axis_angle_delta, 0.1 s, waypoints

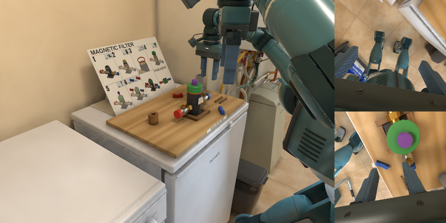R 372 -326 187, 0 0 -100, 78 -63 0, 43. L 345 75 331, 0 0 -100, 0 -100 0, 110. Base. Camera 391 572 474, 14 -88 -45, -99 -16 0

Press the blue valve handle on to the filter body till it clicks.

right position: -1.7 -0.2 -1.2; rotation: -0.02 0.03 1.00 11.7; gripper: 4.2
left position: 0.0 0.0 0.0
base: -0.1 0.0 0.0
